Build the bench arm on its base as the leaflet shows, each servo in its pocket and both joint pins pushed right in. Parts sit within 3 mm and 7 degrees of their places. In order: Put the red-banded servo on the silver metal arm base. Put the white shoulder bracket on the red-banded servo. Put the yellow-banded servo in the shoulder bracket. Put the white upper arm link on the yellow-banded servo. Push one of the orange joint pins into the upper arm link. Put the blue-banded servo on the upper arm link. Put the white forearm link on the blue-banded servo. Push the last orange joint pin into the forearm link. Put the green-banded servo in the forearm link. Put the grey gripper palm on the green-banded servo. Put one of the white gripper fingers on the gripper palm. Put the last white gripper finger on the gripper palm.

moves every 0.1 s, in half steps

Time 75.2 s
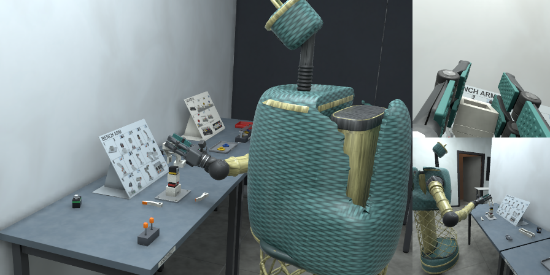C514 R466625718415459533535501594037e617643764

hold
hold
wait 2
R498500499
R496500498
R497500497
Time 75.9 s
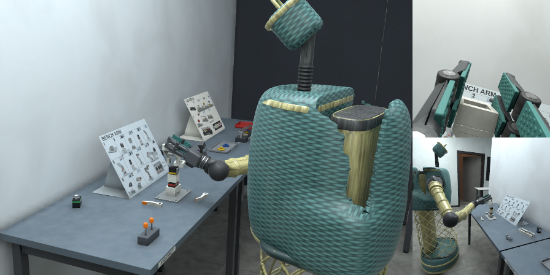C514 R466626718415459533536501593037e617644763

hold
hold
hold
R498506504
R499512508501500498500
R499516508
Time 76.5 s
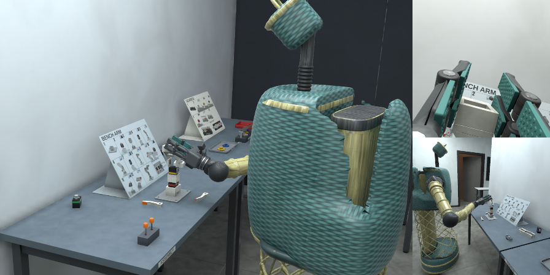C514 R466627719415459533536501593037e617644763

R498516504501500498500
R499518502
R500518500
R500514500
R498510499
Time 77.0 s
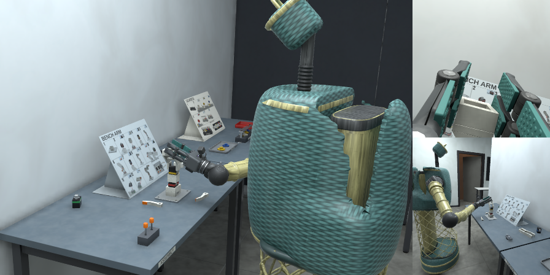C514 R465632720415460533536500593037e618645763

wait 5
R503498499
hold
hold
hold
R499502497
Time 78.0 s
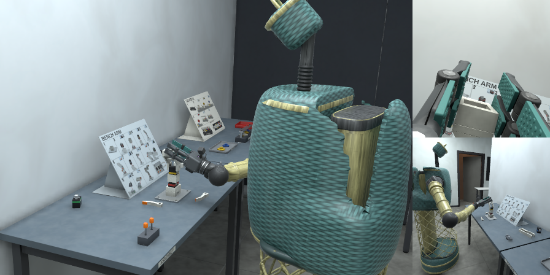C514 R466632720415460533536500593037e618645763

R500506500
R502512501
R500516500
R499514497
R500510500
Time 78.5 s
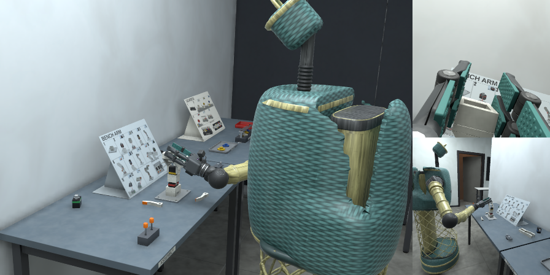C514 R466635720415460533536500593037e618646762

hold
hold
R500500500500500500515
hold
hold
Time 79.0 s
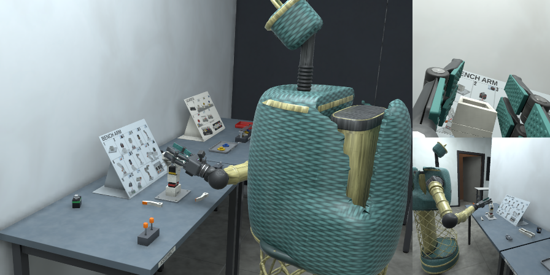C514 R466636720415459533536500593052e618646762

hold
hold
hold
R511504494
R524508488e521502496
R536502482498496495500e533490499
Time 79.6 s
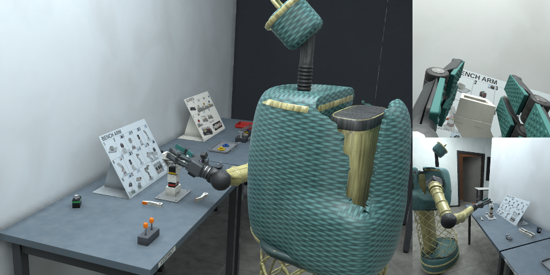C514 R469637718414460532535500594052e620646762

R533488477496492488500e536472506
R502456479493486480500
R467428480492482473496
R452426474493478469500
R456434464494478467496
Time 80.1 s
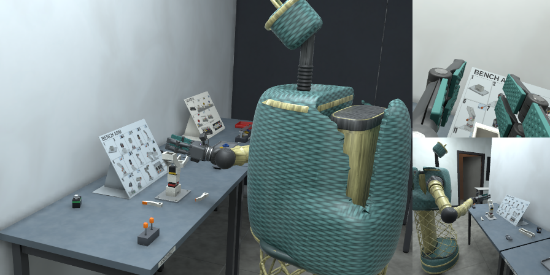C514 R465622712404482520521500598046e621632767

R461444458494478467500
R462456452497478466497e451438523
R461466447499478467500e447444519
R465474444498478469500e442432519
R467480443499478467500e437420517
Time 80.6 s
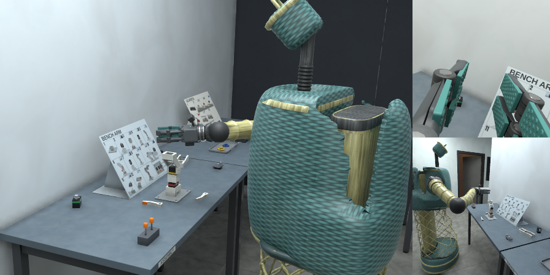C514 R455612698401511501501500600042e607615773

R470484442501478466496
R473488439503478467500
R475492440503478467500
R478496439505478467500
R480500438508478466500
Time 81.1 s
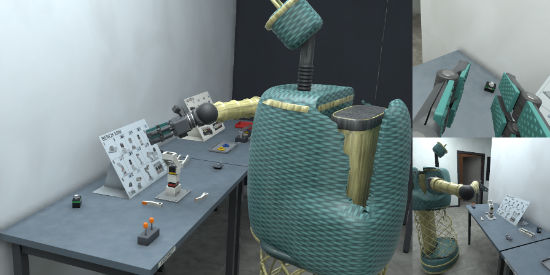C514 R448610682410540483481499598038e589593775

R482502438508478466500
R485504437509478467500e425420482
R487508438509478467500e423430477
R488510436511480468500e418436472
R490514435512480470500
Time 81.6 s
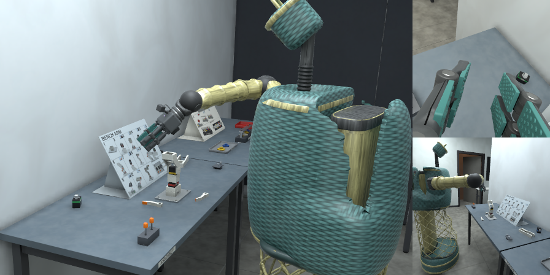C514 R444612665431567472461499592038e568572770

R493518434512478470500
R496524436515478469500
R498528436517480470500
R500536437518480473500
R504542439518480473500
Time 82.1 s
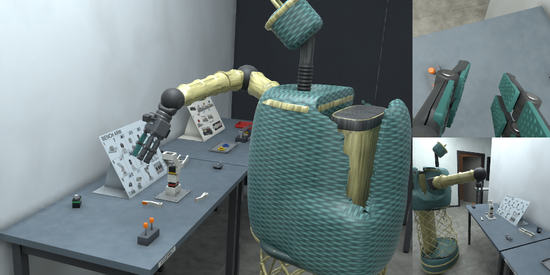C514 R443621647458586472444500583038e544560759

R508550445520480474500e414494447
R511558448521478476500e418498446
R517568455521478476500e425500447
R521574461523480477500e426502443
R526580463524480478500
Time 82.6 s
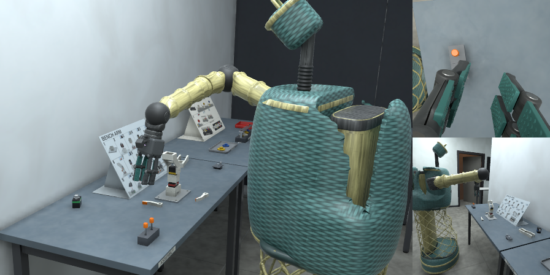C514 R447639634484597484428499570038e523560745

R531586467524480478500
R533586473523482481500
R533580479520484484500
R522562488513490490500
R509540493
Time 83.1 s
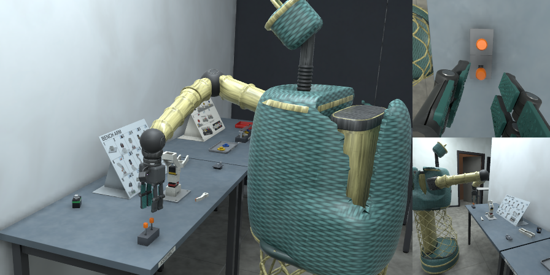C514 R454659628499600500419499559038e507563731

R503518499
R500504500
hold
hold
R500506500
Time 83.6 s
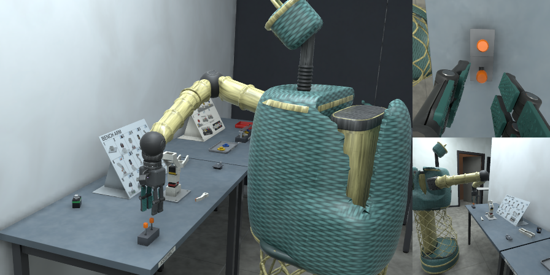C514 R454661628499600499419499559038e506564731

R500516500e497516501
R500528500e498526506
R499534502e498526506
R499534502e497520503
R500528500500500500488e494514498
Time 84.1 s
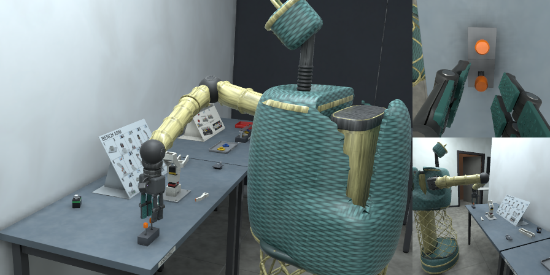C514 R454669629499600499419500559038e505570731

R501516498
R501508498
hold
R500502500
R499500497500500500474
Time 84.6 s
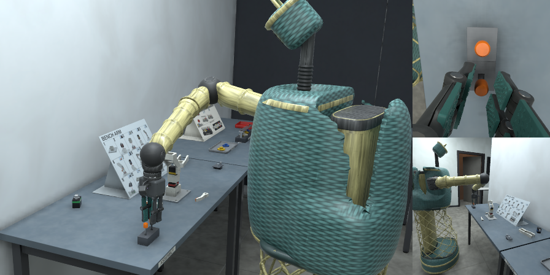C514 R454671628499600499419500559023e505571731

hold
hold
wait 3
R500494500
R500486500
R500472500
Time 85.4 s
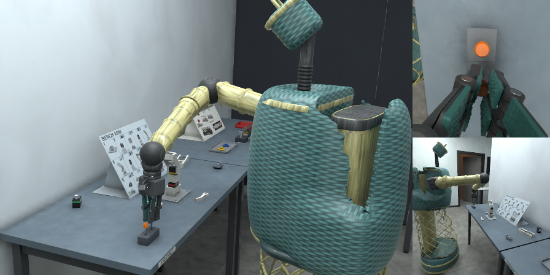C514 R454669628499600499419500559011e505570731

R499460502
R490452513497504503500
R481452529491508505500
R481466557485514511500
R487482579480520516500
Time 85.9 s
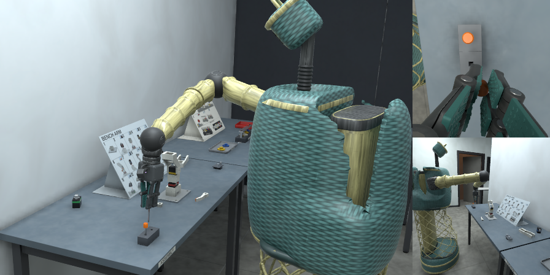C514 R451658635494600493423500564011e514565738

R494496586479522519500e599532591
R497502581479524519500
R497504575481524520500
R499502569482524523500
R503502566481524525500
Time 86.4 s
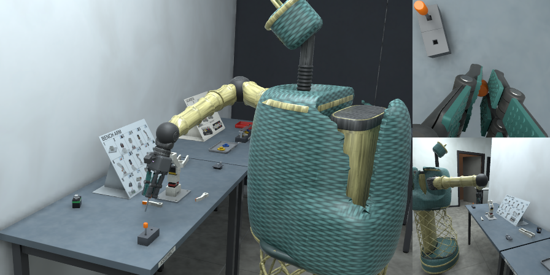C514 R450658657472594479439500579011e540574760

R506502563483524525500e598544552
R508502560486524524500e597548547
R509502556486524524500
R511502552487524527500
R513500551488524528500
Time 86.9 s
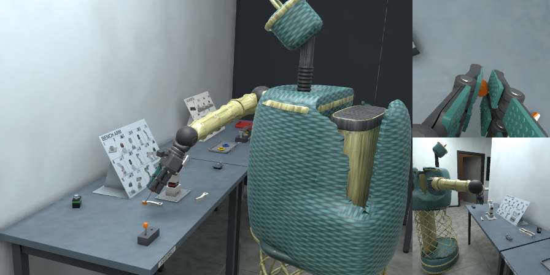C514 R452658673446580476459500591011e567586771

R516502550488524528500
R519502549490524528500
R520502545492524529500
R523500544492524529500e592580504
R527500544494524530500
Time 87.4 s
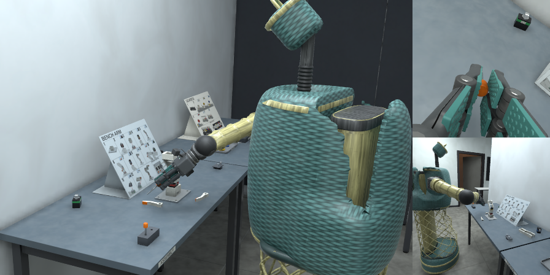C514 R458659687423561484480500598011e592604775

R529502545496526531500
R532502544498526530500
R537502541498524530500
R539502542500526530500
R541502541502526531500
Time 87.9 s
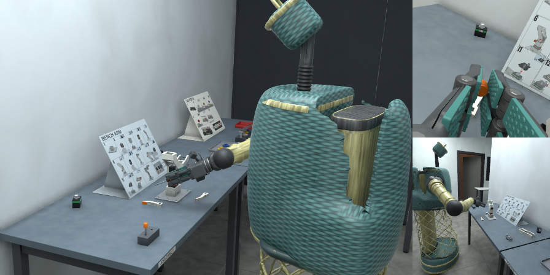C514 R468659699408538503504500600011e614620772

R546502541502526531500
R551502543505526530500
R558502544507526531500e571538475
R563502546507526529500e569530475
R568502546508524527500
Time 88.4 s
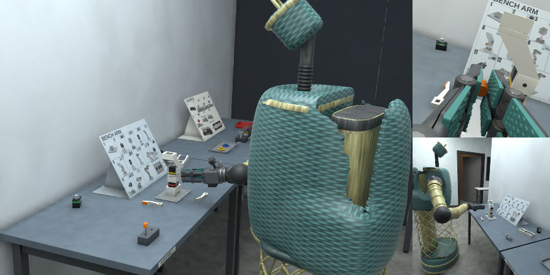C514 R483659711404511526526500596011e634630765

R564502544507520525500
R546502536505514515500
R523502527
R509504515
R502502505
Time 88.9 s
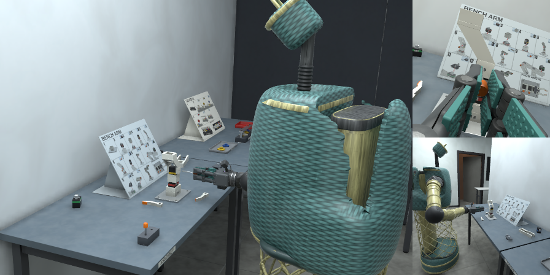C514 R494660719407500536536500593011e644627763

hold
hold
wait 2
R495498502499500502500
R489498506
R484500508
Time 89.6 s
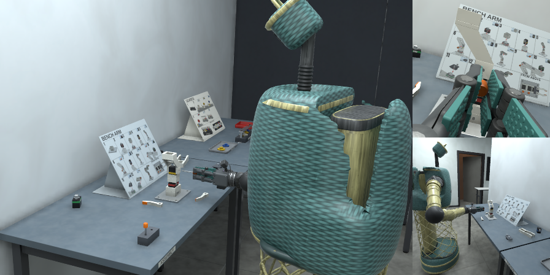C514 R493660720407499536536501593011e644627763

R483500510
R484500508
R482500506
R483500504
R485498505
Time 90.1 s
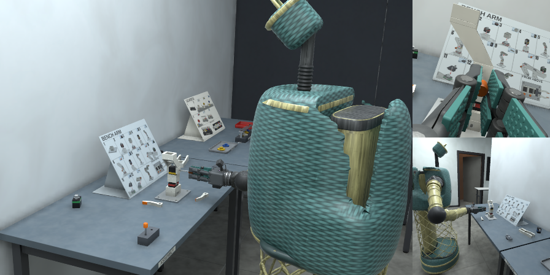C514 R488660723407499536536501593011e640628764

R490498502
R493500501
R496500500502500501500
hold
hold
